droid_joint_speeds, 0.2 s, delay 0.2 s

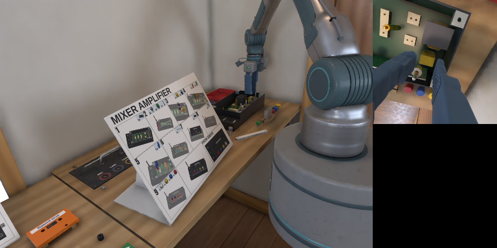R joints 45 40 95 0 44 134, 448 -415 882, 0 0 -100, 2 -100 0, 33. Torso joints 160. Base. Camera -46 691 1282, 58 -69 -43, -78 -62 -7

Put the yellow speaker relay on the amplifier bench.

[-0.01, 0.09, 0.00, 0.00, -0.07, 0.01, 0.63, 0.000, 0.000, 0.000, 0.00]
